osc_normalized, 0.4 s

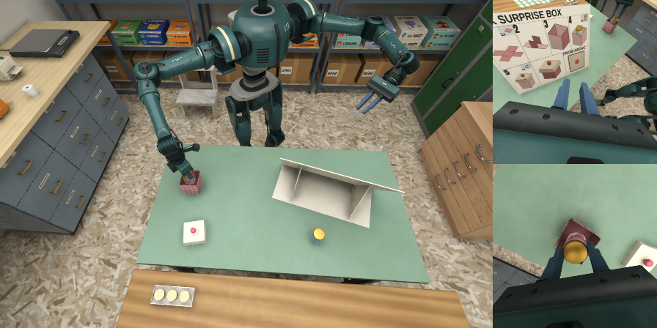R 319 -582 979, -1 8 -100, 99 15 0, 44. L 563 117 1168, 1 -77 -64, -100 -1 -1, 20. Base. Camera 882 -616 1805, -47 28 -84, 54 84 -3

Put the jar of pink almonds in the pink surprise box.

[0.000, 0.000, -0.223, 0.000, 0.000, 0.000, 0.23, 0.000, 0.000, 0.000, 0.000, 0.000, 0.000, 0.63, 0.000, 0.000, 0.000]
